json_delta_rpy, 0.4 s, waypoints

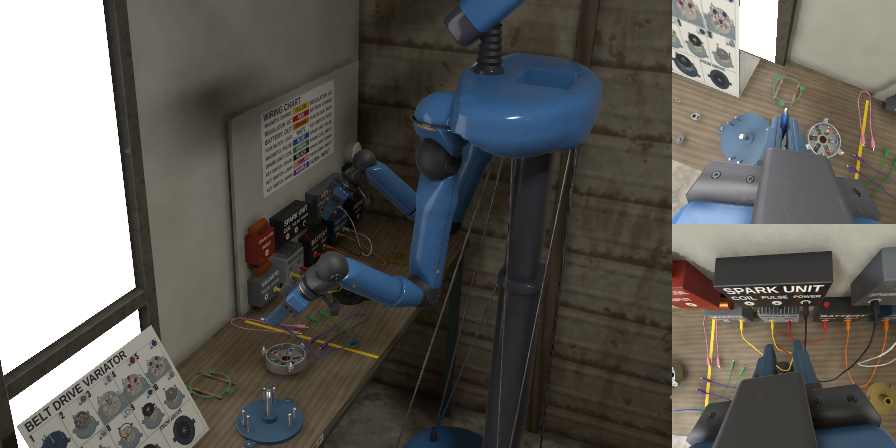R 545 -104 269, 53 10 -84, 18 -98 0, 26. L 387 515 252, 66 14 -74, 21 -98 0, 11. Base. Camera -463 1941 1256, 39 -82 -41, -90 -43 1

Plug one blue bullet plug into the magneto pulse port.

{"right": {"position": {"x": 0.0, "y": -0.1, "z": -0.1}}, "left": {"position": {"x": -21.1, "y": 52.8, "z": 18.4}, "rotation": {"roll": 0.7, "pitch": -2.1, "yaw": 4.9}, "grip": 0.00}, "base": {"forward": 0.0, "left": 0.1, "turn_left": 0.0}}
